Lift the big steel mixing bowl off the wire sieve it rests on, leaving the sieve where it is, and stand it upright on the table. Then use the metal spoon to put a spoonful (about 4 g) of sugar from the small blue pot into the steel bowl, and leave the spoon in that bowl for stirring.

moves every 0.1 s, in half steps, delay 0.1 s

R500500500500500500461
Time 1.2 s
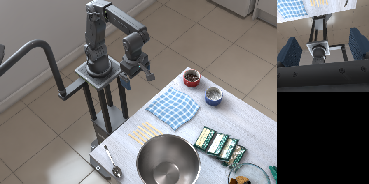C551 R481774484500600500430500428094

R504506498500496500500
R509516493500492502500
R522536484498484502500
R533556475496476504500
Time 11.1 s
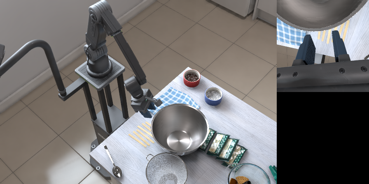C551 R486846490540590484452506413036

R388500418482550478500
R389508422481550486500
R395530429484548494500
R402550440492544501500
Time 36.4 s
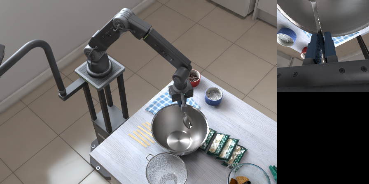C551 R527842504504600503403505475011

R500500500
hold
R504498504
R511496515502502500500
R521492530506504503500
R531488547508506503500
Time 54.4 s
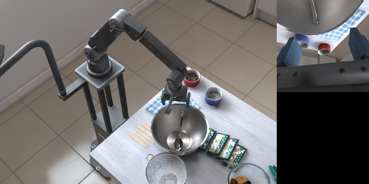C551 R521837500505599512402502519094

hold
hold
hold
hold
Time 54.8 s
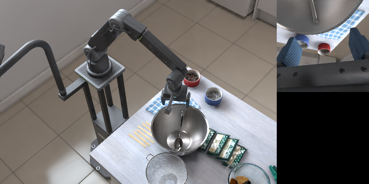C551 R521837500505599513402502519094

hold
hold
hold
hold
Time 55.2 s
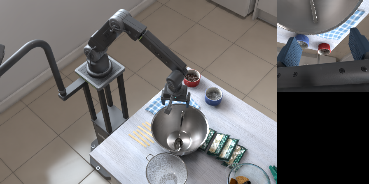C551 R521837500505599513402502519094

done
